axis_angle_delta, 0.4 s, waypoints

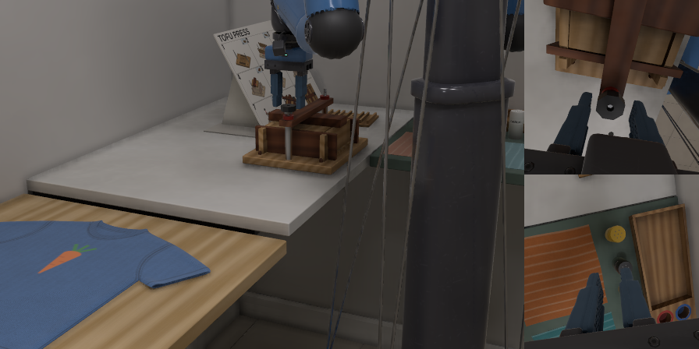R 359 -265 225, 27 -5 -96, 66 -72 22, 22. L 242 196 155, 0 0 -100, -71 -71 0, 46. Base. Camera -1214 757 506, 90 -31 -32, -33 -94 -1

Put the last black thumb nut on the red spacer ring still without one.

right position: 4.8 9.9 -5.9; rotation: -0.02 0.22 0.98 29.1; gripper: 5.8
left position: 0.0 0.1 3.5
base: 0.0 0.0 0.0
